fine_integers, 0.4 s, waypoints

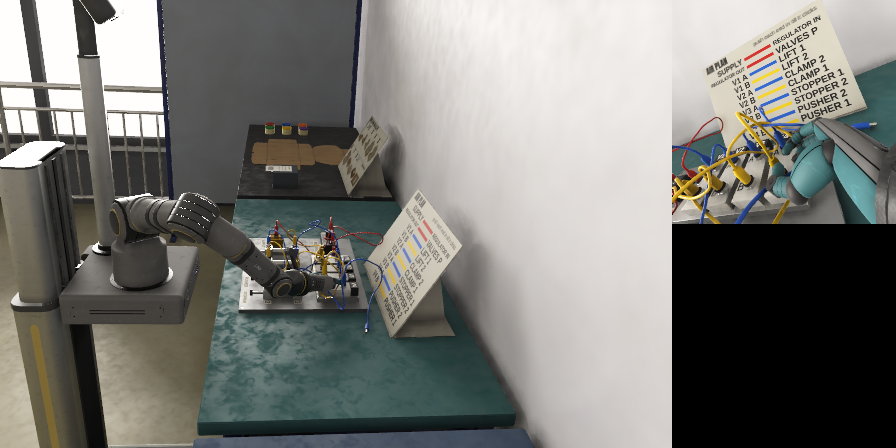R 532 101 81, 17 91 -36, 96 -23 -13, 7, tips 15 26 91, 15 53 91, 6 37 61. Base. Camera 401 -1285 832, 10 92 -39, 99 -8 6
53190,10120,8100,-17074,-12230,-10356,658,1479,2586,9054,1520,5331,9127,561,3679,6066,0,0,0

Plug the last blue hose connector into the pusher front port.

54296,5250,20659,-19808,-14485,-7884,1243,1378,2233,9056,1420,5681,9127,562,3678,6174,-25,-3,0
